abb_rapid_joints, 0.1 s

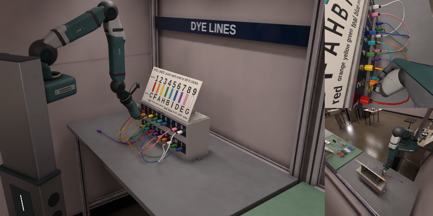R joints 27 56 125 -30 126, 488 -197 149, 84 12 -53, -41 -52 -75, 1, tips 16 36 124, 16 59 126, 6 45 62. Torso joints 904. Base. Camera -794 -1073 737, 81 47 -34, 50 -87 -1
MoveAbsJ [26.9,56.0,125.3,-29.7,126.2], vmax, fine, tool0;
g_MoveTo 0.5;
Set_thumb [16.0,36.3,124.1];
Set_index [15.7,58.6,125.6];
Set_middle [6.5,45.1,62.3];
Set_torso [903.6];
Set_base [0.0,0.0,0.0];

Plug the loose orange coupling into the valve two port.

MoveAbsJ [27.0,55.6,124.3,-27.1,125.1], vmax, fine, tool0;
g_MoveTo 0.0;
Set_thumb [19.2,65.4,111.1];
Set_index [21.2,29.0,110.8];
Set_middle [6.5,45.1,62.2];
